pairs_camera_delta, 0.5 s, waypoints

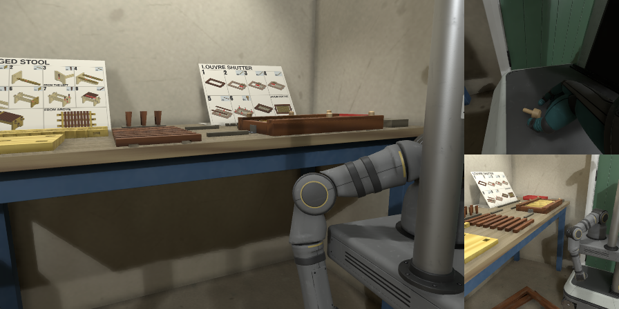R 354 508 745, 30 62 72, 91 5 -42, 19, tips 13 18 104, 13 61 105, 5 36 62. Base. Camera 893, -2 -99 -17

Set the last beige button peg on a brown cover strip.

position x=+0 y=+0 z=+0 grip=-12 thumb thumb_x=+0 thumb_y=+7 thumb_z=+0 index index_x=+0 index_y=-9 index_z=+0 middle middle_x=+0 middle_y=+0 middle_z=+0 | base forward=+0 left=+0 turn_left=+0.0
